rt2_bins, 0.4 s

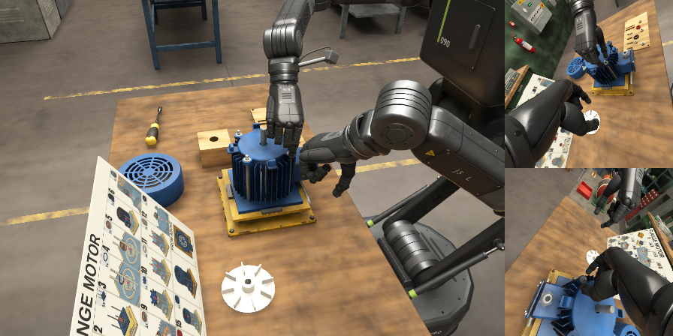R 506 108 203, 0 0 -100, 18 98 0, 11, tips 14 29 124, 15 66 126, 7 43 71, -10 40 66, -21 40 59. L 495 283 243, 0 0 -100, -57 82 0, 22, tips 15 -21 124, 15 -72 125, 6 -44 74, -10 -40 66, -21 -39 59. Base. Camera 720 756 702, -15 -76 -64, -98 20 -1

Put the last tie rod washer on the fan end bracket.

0 128 124 136 128 128 128 226 128 128 128 128 128 128 128 128 129 128 128 128 128 128 128 128 128 128 128 128 128 197 128 128 128 128 128 128 128 128 128 128 128 128 128 128 128 128 128 128
